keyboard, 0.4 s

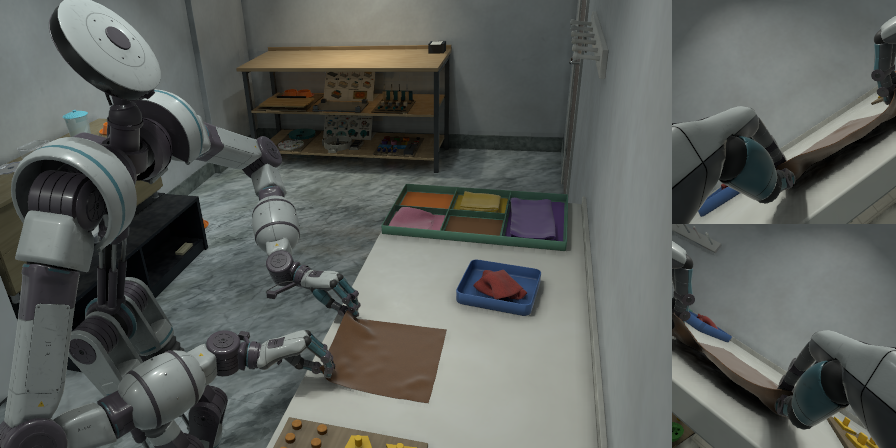R -96 988 1174, 71 70 -2, 70 -71 -3, 0, tips 21 52 152, 28 66 154, 5 57 152. L -30 988 1401, 62 70 -36, -61 71 35, 0, tips 26 -54 152, 25 -69 155, 7 -56 152. Base. Camera 1024, -3 45 89, 100 7 0

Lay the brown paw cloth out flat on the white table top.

R> a9 f6 w3 l1 L> a11 f6 w3
